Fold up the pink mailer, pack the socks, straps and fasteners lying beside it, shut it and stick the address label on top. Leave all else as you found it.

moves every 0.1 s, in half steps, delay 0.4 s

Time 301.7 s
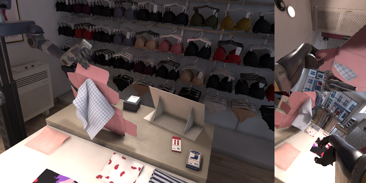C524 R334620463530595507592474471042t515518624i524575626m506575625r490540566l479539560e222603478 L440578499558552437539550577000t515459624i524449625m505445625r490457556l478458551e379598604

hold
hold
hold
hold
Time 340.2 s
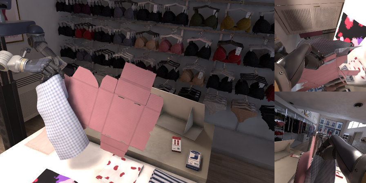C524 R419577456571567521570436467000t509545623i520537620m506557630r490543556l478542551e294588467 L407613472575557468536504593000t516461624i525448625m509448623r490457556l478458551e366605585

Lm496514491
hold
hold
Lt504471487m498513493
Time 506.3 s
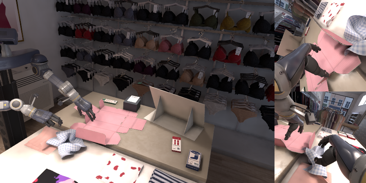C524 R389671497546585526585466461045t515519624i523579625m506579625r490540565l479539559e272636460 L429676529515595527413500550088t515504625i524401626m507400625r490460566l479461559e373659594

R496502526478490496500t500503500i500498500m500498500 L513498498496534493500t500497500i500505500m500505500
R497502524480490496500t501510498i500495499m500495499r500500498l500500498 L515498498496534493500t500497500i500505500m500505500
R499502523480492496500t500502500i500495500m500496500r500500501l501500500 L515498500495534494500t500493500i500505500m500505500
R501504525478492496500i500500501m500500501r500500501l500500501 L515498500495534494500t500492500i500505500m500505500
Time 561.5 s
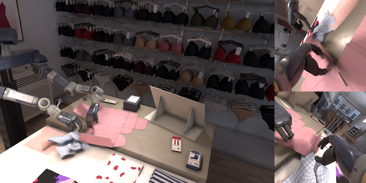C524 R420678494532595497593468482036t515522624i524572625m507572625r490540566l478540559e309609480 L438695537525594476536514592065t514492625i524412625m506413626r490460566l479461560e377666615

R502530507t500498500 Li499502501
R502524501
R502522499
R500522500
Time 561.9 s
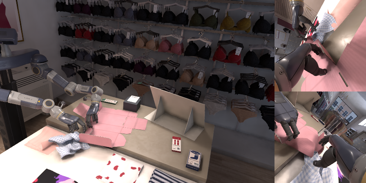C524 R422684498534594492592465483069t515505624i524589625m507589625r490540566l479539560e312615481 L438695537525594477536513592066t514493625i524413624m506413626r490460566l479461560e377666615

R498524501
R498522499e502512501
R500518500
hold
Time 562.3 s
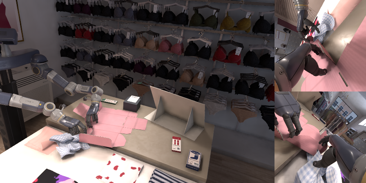C524 R422690498534594492592466483070t515504624i524589625m507589625r490540566l479539560e313620480 L438695537525594477536513592065t514493624i524413625m506413626r490460566l479461560e377666615

hold
hold
hold
hold
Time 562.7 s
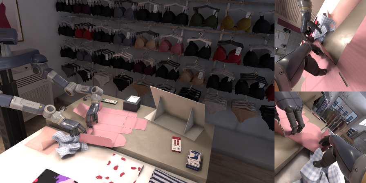C524 R422694498534594493592466483070t515504624i524589625m507589625r490540566l479539560e314623480 L438695537525594477536513592065t514493624i524413625m506413626r490460566l479461560e377666615

hold
hold
hold
Li500502500
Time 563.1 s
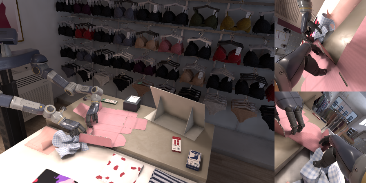C524 R422694498534594492592466483070t515504624i524589625m507589625r490540566l479539560e314623480 L438695537525594477536513592065t514493624i524413625m506413626r490460566l479461560e377666615

hold
R500502500
R499506498
R499512498 Lt510501500
R501514498
R501516498t500504500i500495500m500496500
R498512499t500505500m500495500 Li500499500
R494506500t500508500i500491500m500492500
R493504502t499501500i500496500m500496500
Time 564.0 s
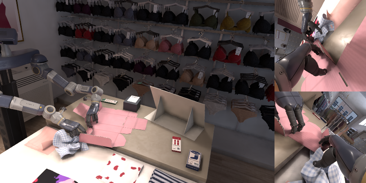C524 R422694497534594492592465483070t515504624i524590625m507589625r490540566l479539560e314624480 L438695537525594477536513592065t514493624i524414625m506413626r490460566l479461560e377666615

R496502501t499507500i499496500m500497500r500500499l500500499 Li500499500
R496502501t500517498i499492499m500493498r500500497l500500498
R495500503t500519497i499490499m499491498l501500497 Lt510502501
R495500503t502526494i499485498m499486497r500500497
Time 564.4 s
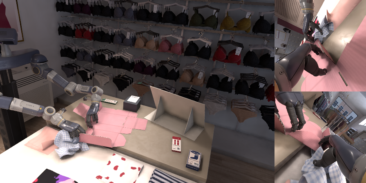C524 R421696497534594492592465483061t516509624i524585625m507584625r490540566l479539560e313626479 L438695537526594477535513593064t514493624i524414625m506413626r490460566l479461560e377666615

R497498503t502524493i499484498m499486497r500500497l501501497 Lt510503501
Rt501518495i499485498m500487498r500500497 Lt510503500
R498498501t500506499i499489499m500494500r500500497l500500498
Rt499496503i500494500m500499502r500500497l500500498
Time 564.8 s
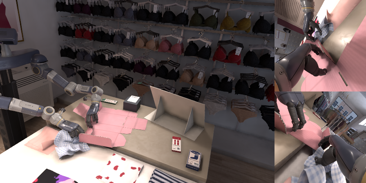C524 R420696497534594492592465483039t516524623i523578625m506576624r490540564l479539558e313626479 L438695537526594477535513593065t514493624i524413625m506413626r490460566l479461560e377666615

R499502504t500500501i500494499m500496500l500500498
Rt500501501r500501498l500501498
Ri499495499m501496500r500501498l500501498
Rt500506498i499494499m501495499
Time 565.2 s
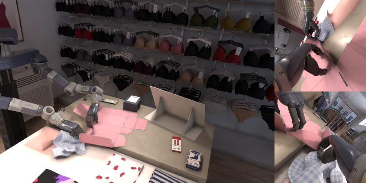C524 R420696497534594492592465483009t517542619i523567624m506564622r490540561l479540555e312625478 L438695537525594477536513592065t514493625i524413625m506413626r490460566l479461560e377666615

Rt500510497i499492499m500493499r499501499l500501499
Rt501513495i498491497m500491497
Rt501515494i498489497m500490497r500502499
Rt501517492i498489496m500488495l500501500
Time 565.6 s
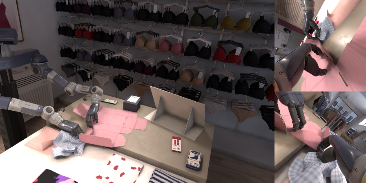C524 R420696497534594492592465483009t517538622i524563624m506562623r490541557l479540552e312626478 L438695537525594477536514592065t514493624i524413625m506413626r490460566l479461560e377666615

Rt501518492i498489496m500488495r500502499
Ri498488496m500487495
Rt501518492
hold
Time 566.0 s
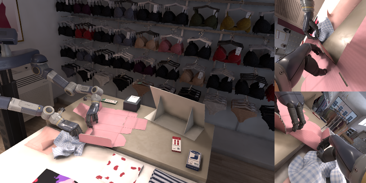C524 R420695497534594492592465482004t517542621i523560624m506561624r490542556l478541551e312625478 L438695537525594477536513592065t514493624i524413625m506413626r490460566l479461560e377666615

Rt500514493i499492497m500487495 Li499499500
hold
hold
Rt500515493m499487495
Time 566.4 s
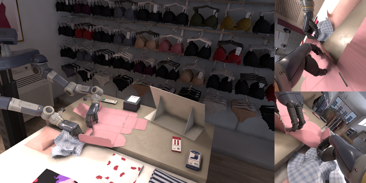C524 R420695497534594492592465482000t518547619i523554623m506559623r490543556l478542551e312625478 L438695537525594477536513592065t514493624i524413625m506413626r490460566l479461560e377666615

Ri498490496
Rm499487495
Rm500487495 Lt510501501
Rt500515493i497489496
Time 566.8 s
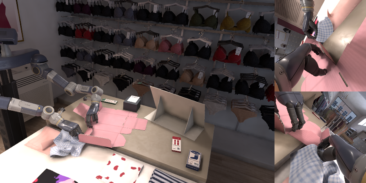C524 R420695497534594491592465482000t519547620i524555624m506559624r490543556l478542551e312625478 L438695537525594477536513592066t514493624i523413625m506413626r490460566l479461560e377666615

Rm500487494 Li501501501
Rt500516492 Lt510501500i501501500
Ri497488495m500486494
hold
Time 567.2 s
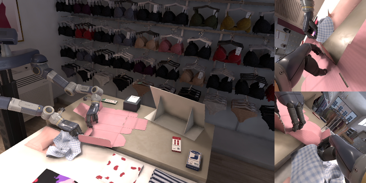C524 R420695497534594492592465482000t519548620i524555624m505557624r490543556l478542551e312626478 L438695537525594477536513593066t514494624i523412625m506413626r490460566l479461560e377666615

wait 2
Li500501500
hold
R494506506 Li500502500
R488506507 Lt509500500
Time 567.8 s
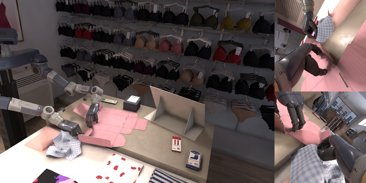C524 R420695497534594492592465482000t518548620i524555624m505557625r490543556l478542551e312625478 L438695537526594477535513593066t514494624i524413625m506413626r490460566l479461560e377666615

R481506507
R480506504 Li499502501
R480506502t500517491
R481506501
R481506501 Lt509502501i499502500
R482504499e488494492
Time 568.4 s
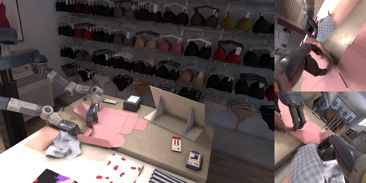C524 R418695497534594492592465482000t518547620i524555624m505557625r490543556l478542551e310626477 L438695537525594477536513592065t514493624i525413625m506413626r490460566l479461560e377666615

R481504494e488494492
R481504492e488496492 Li499502499
R485502493i497488495 Lt508504500
Lt508505500
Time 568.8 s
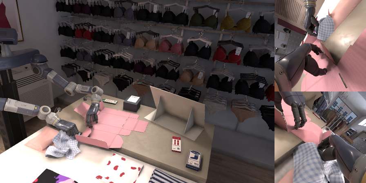C524 R414695497534594492592465483000t518547621i524555624m505557625r490543556l478542551e308626475 L438695537525594476536514592064t515491624i524413626m506413626r490460566l479461560e377666615

Rm500486493 Lt508507500i500499500
Li501498500
Lt508508500
Lt507508500
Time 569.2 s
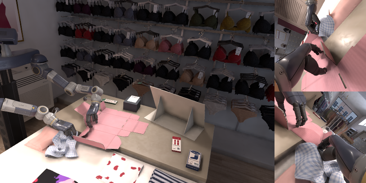C524 R411695497534594493592465483000t518548620i523555624m505557625r490543556l478542551e305625473 L438695537525594477535514592061t515490625i523415625m506413626r490460566l479461560e377666615

Lt507508500
Lt507509500
L501524504504494501500
L503526503508490500500
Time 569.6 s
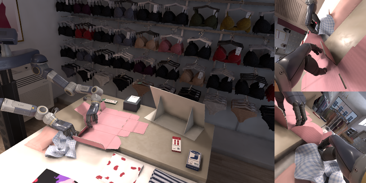C524 R411695497534594492592465483000t519547620i523555625m507557625r490543556l478542551e305625473 L438695537525594477535513593062t515490624i524414625m506413626r490460566l479461560e377666615

L501528502511492499500t507509500
L501528504513494498500t507510500
R497498495
R496494493
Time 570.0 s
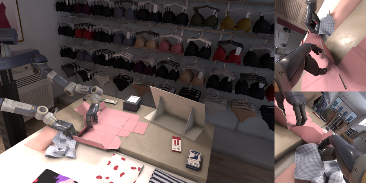C524 R411695497534594492592465483000t519547620i523555625m507557625r490543556l478542551e305625473 L438695536526594479534512593063t515491624i524414625m506413626r490460566l479461560e377666615

R495492490 Lt506510500i500499501
R495490490 Lt506511500
R493490488
R492490485 Lt506510499
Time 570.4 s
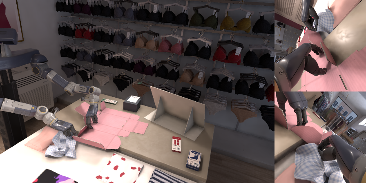C524 R411695497534594493592465483000t519547620i523555625m507557625r490543556l478542551e305625473 L438696536530595488530503595062t515491624i524414625m506413626r490460566l479461560e377665614

R490490484 Lt502506500i500499500m500501500
R488492484t500518491 Lt500497500i500502500m500503499r500500499l500500499
R492490493t499511495i499491496m499490495 Lt499491500i500504500m500505499r500500497l501500497
R494490498t498503499i499495498m499494497l500500499 Lt500488500i501505500m500505499
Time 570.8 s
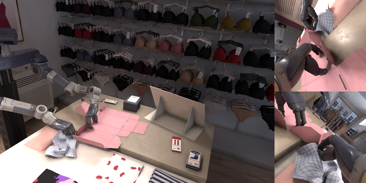C524 R410693496534594493592465483000t519547620i523555625m507556625r490543556l478542551e304623472 L438696536529595487530504595066t516494625i523413626m506413626r490460566l479461560e377666614

R496494499 Lt500490500i501504500m500502500r500500497l501499497
Lt500494500i501504500m500499500r500500497l501500497
Rl501500500 Lt500497500i501503500l500500498
Lt500498500i501502500m500497500r500499497l500499498
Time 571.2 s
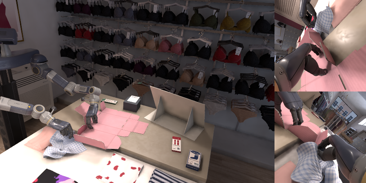C524 R408691493534594492592465483000t519547621i523555625m507556625r490543556l478542551e302621471 L438696536529595487530504595065t516494625i522413625m506416625r490460565l479461559e377666614

Lt500499500r500499499
Lt500500501i501501500r500499500l500499501
Lm500499500r500500502l500500502
Lt500501500i501500501m500499501r500500503l500501502
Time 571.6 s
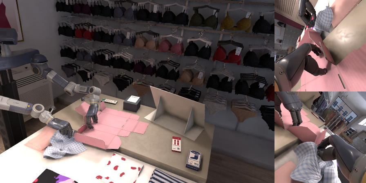C524 R407690493534594492592465483000t518546621i523555625m506555625r490543555l478542550e301621471 L438696537529595487529504596063t515492624i522412625m506417625r490460561l479461555e377666614

Ll500501502
Lt500496499i501502500m500501500
R499502498 Lt500495500i501502500m500502500r499500498l500500499
R493504488 Lt500497500i501502500m500501500l501499498
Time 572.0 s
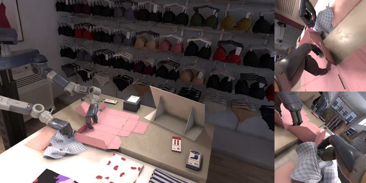C524 R407691493534594492592465483000t518546621i523555625m506555625r490543555l478542550e301621471 L438696537529595488529504596064t515493625i522413625m506415625r490459561l479460555e377666614

R490506478 Lt500498500i501501500r500499498
R489506474e487494494 Lt500499500m500499500
R490504472 Lt500500501r500500501l500500501
R489502474 Li501500501m500498500r500501502
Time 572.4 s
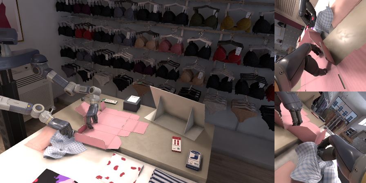C524 R407691493534594492592465483000t518546621i523555625m506555625r490543555l478542550e301621471 L438696537529595487529504596064t515493624i522412625m506415625r490459562l478460557e377666614

R489502476 Lt500501501l500501502
R493500475 Lt500501500r500500502
R495500474 Lt500499500i501501500m500501500
R494502471 Lt500494500i501503500m500503500r500500499l500500499
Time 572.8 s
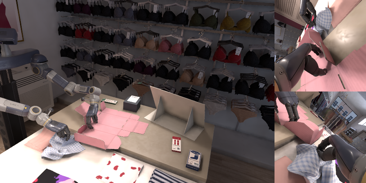C524 R405692487534594492592465483000t518546621i523554624m506555625r490543555l478542550e298620469 L438696537529595487529504595065t515493624i522412625m506415625r490459561l479460555e377666614

R492502470 Lt500493500m500504500r500500497l501499498
R492500472 Lt500494500m500502500
R494500479 Lt500497500i501502500m500499500r500500497l501499498
R497500489 Lt500498500r500499498l500500498
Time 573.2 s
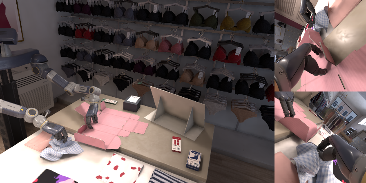C524 R403692482534594492592465483000t518546621i523555625m506555625r490543555l478542550e295619468 L438696537529595487529504595065t515493625i522413626m506414625r490459563l479461557e377666614

Lt500499500i501501500m500498500r500499499l500500499
Rm500495498 Lt501500500r500500501l500500501
Lm500499500r500500503l500501502
Lt500501500i501500500m500499500l500501503
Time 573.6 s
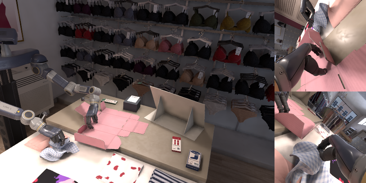C524 R401692476534594492592465483000t518546621i523555625m506555625r490543555l478542550e293618467 L438696537529595487529504596063t515492625i522412625m506417625r490459560l479460555e377666614

Lr500500503
R501502502 Lm500499500
Lt500501500l501500501
R502502501 Lr500501501
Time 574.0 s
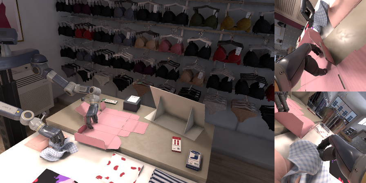C524 R401692475534594492592465483000t519545621i523555625m506555625r490543555l478542550e292618467 L438696537529595487529504596065t515493624i522412625m506415625r490459561l479460555e377666614

Ll500500501
Ll500500501
Lr500500501
hold
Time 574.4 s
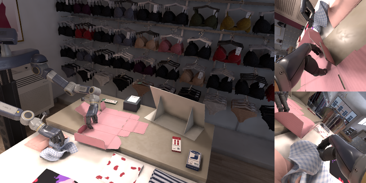C524 R401692475534594492592465483000t518545621i523555625m506555625r490543555l478542550e293618467 L438696537529595487529504596065t515493624i522413625m506414625r490459563l479461557e377666614

hold
hold
hold
hold
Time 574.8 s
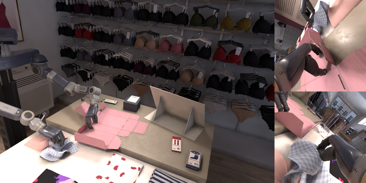C524 R401692475534594492592465483000t519545621i523555625m506555625r490543555l478542550e293618467 L438696537529595487529504596065t515493624i522413625m506414625r491460564l479461558e377666614

hold
R501494502e503490503 L501516504e499496498
R501482502e503476503 L501502504e499482498
R499466502e502464501 L501482504e499466498
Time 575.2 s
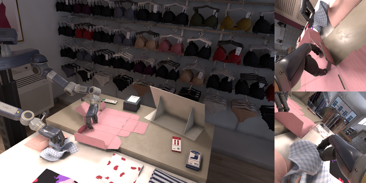C524 R401692475534594492592465483000t519545621i523555625m506555625r490543555l478542550e293618467 L438696537529595487529504596065t515493624i522413625m506414625r491460565l479461558e377666614

R498452501e502452501 L499458502t500502500e501454498
R495442503e503444503 L498440501t500499500i500501500r500500501l500500501e503448497
R495444503e505446504 L495442503t500499500e503450497
R498450501e505452504 L497448503e501452496
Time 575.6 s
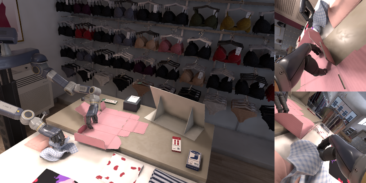C524 R402690475534594492592465483000t518545622i523555625m506555625r490543555l478542550e293615467 L438696537528595488529504595065t515493624i523412625m506414625r491460565l479461558e377664614

R499458502e506460502 L499458502e501454496
R499470502e506470500 L498470501e499458496
R499484502 L498484501e499472496
hold
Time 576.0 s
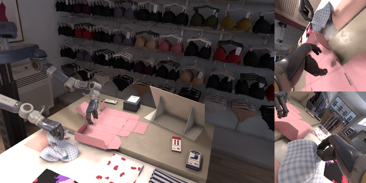C524 R401679475534594492592465483000t518545622i523555625m506554625r490543555l478542550e292604467 L438686537528595487530504595065t515493624i523413625m506414625r491460566l479461559e377654614

hold
hold
hold
hold
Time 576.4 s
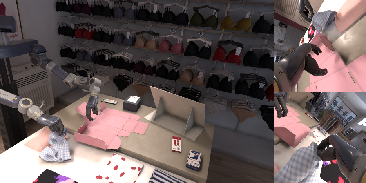C524 R402672475534594492592466483000t518545622i523555625m506554625r490543555l478542550e293597467 L439679537528595487530504595065t515493624i523413625m506414625r491460566l479461559e376646614

hold
hold
hold
hold
